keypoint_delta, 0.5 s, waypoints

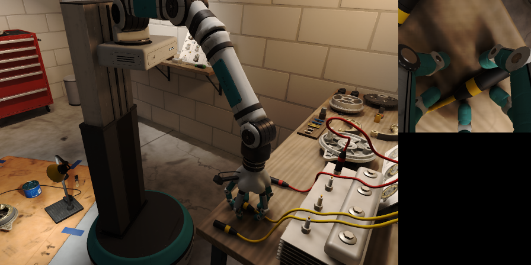R 154 569 590, 0 100 0, 64 0 76, 64, tips 0 -40 146, 38 -13 147, 24 32 147, -23 32 146, -37 -12 147. Base. Camera 586, 1 48 88, 100 -2 0

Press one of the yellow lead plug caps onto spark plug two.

R500500500509500511491500489t500507500i491503500m495493500r505493500l508503500 B500500500
